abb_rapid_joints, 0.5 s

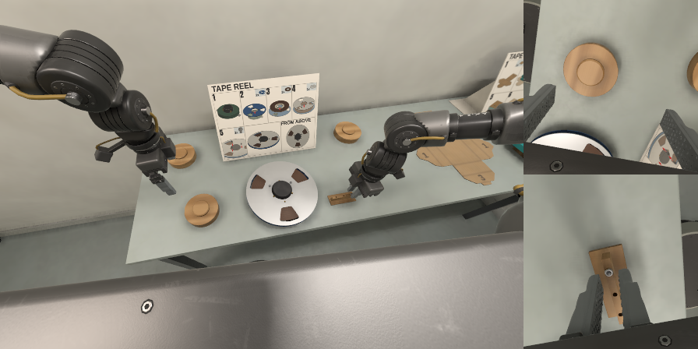R joints 90 56 -122 121 -62 -15 57, 385 -371 49, -1 0 -100, -100 -7 0, 18. L joints 113 32 -113 129 -70 9 103, 422 216 222, 0 0 -100, 99 16 0, 110. Torso joints 795. Base. Head -6 58. Camera 119 -8 656, 53 -6 -85, -11 -99 0
T_ROB_R: MoveAbsJ [90.3,56.1,-121.7,120.8,-62.2,-15.0,56.6], vmax, fine, tool0;
T_ROB_R: g_MoveTo 18.1;
T_ROB_L: MoveAbsJ [113.0,32.3,-112.9,128.8,-69.9,8.8,103.1], vmax, fine, tool0;
T_ROB_L: g_MoveTo 109.8;
Set_torso [794.7];
Set_base [0.0,0.0,0.0];
Set_head [-6.1,58.0];

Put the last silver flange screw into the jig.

T_ROB_R: MoveAbsJ [89.0,55.8,-122.6,119.8,-60.2,-16.5,55.5], vmax, fine, tool0;
T_ROB_R: g_MoveTo 15.0;
T_ROB_L: MoveAbsJ [112.9,32.4,-112.9,128.7,-69.9,8.8,103.0], vmax, fine, tool0;
Set_base [0.2,0.0,0.0];
